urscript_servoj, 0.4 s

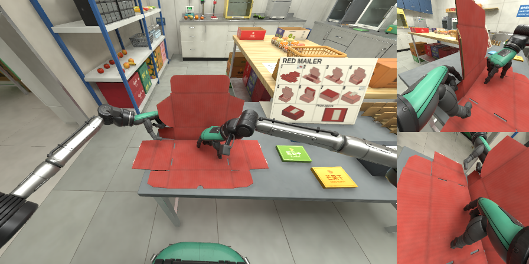R joints 81 45 -87 108 69 -46 6, 486 -28 15, 1 0 -100, 51 86 1, 61, tips 14 -5 125, 14 97 126, 6 45 63, -10 43 56, -22 42 51. L joints 44 44 -32 82 110 -63 -22, 544 146 62, -28 -65 -71, -78 58 -23, 41, tips 15 -8 117, 15 -85 118, 6 -43 74, -10 -42 72, -21 -39 60. Torso joints 196. Base. Head 2 36. Camera 163 3 463, 69 2 -72, 3 -100 0
servoj([1.4109, 0.7799, -1.5241, 1.8812, 1.2111, -0.8111, 0.1076]) # right
rq_move(93) # right
set_thumb([0.014, -0.005, 0.125]) # right
set_index([0.014, 0.097, 0.126]) # right
set_middle([0.006, 0.045, 0.063]) # right
set_ring([-0.010, 0.043, 0.056]) # right
set_little([-0.022, 0.042, 0.051]) # right
servoj([0.7682, 0.7619, -0.5567, 1.4335, 1.9192, -1.1049, -0.3905]) # left
rq_move(146) # left
set_thumb([0.015, -0.008, 0.117]) # left
set_index([0.015, -0.085, 0.118]) # left
set_middle([0.006, -0.043, 0.074]) # left
set_ring([-0.010, -0.042, 0.072]) # left
set_little([-0.021, -0.039, 0.060]) # left
set_torso([0.196])
set_base([0.000, 0.000, 0.0000])
set_head([0.0281, 0.6240])

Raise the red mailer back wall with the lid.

servoj([1.3873, 0.7753, -1.5420, 1.8581, 1.2007, -0.7918, 0.0955]) # right
rq_move(133) # right
set_thumb([0.015, -0.001, 0.125]) # right
set_index([0.015, 0.094, 0.127]) # right
set_middle([0.006, 0.044, 0.065]) # right
set_ring([-0.010, 0.042, 0.057]) # right
set_little([-0.021, 0.041, 0.052]) # right
servoj([0.7820, 0.7477, -0.5543, 1.4121, 1.9307, -1.1445, -0.4479]) # left
rq_move(147) # left
set_middle([0.006, -0.044, 0.074]) # left
set_ring([-0.010, -0.040, 0.071]) # left
set_torso([0.195])
